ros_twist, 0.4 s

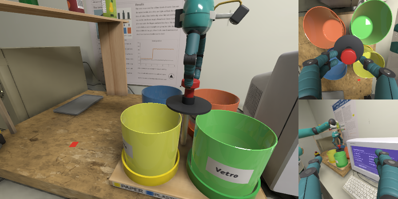R 346 -343 304, 54 84 -7, 83 -55 -14, 126, tips 0 -75 146, 12 74 147, -12 74 147. L 494 116 212, 1 -1 -100, -99 -15 -1, 51, tips 0 35 145, 12 -34 147, -12 -33 146. Base. Head 30 23. Camera 188 47 282, 80 46 -39, 50 -86 0

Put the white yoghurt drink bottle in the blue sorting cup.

right_twist: {linear: {x: 0.000, y: 0.000, z: 0.000}, angular: {x: 0.00, y: 0.00, z: 0.00}}
right_gripper: {position: 0.126}
right_thumb: {thumb_x: 0.000, thumb_y: 0.000, thumb_z: 0.000}
right_index: {index_x: 0.000, index_y: 0.000, index_z: 0.000}
right_middle: {middle_x: 0.000, middle_y: 0.000, middle_z: 0.000}
left_twist: {linear: {x: 0.000, y: 0.001, z: 0.061}, angular: {x: 0.00, y: 0.01, z: 0.66}}
left_gripper: {position: 0.054}
left_thumb: {thumb_x: 0.000, thumb_y: 0.000, thumb_z: 0.000}
left_index: {index_x: 0.000, index_y: 0.000, index_z: 0.000}
left_middle: {middle_x: 0.000, middle_y: -0.002, middle_z: 0.003}
cmd_vel: {linear: {x: 0.000, y: 0.000}, angular: {z: 0.000}}
head: {pan: 0.00, tilt: 0.00}
